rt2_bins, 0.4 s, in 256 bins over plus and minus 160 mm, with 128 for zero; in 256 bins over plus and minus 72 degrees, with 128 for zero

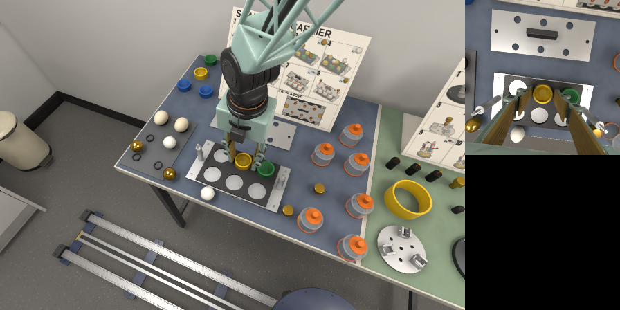R 521 -388 40, 0 0 -100, -100 0 0, 64. Base. Camera 404 -31 680, 20 -47 -86, -92 -39 0

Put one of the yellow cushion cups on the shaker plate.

0 128 128 130 128 128 128 171 128 128 128
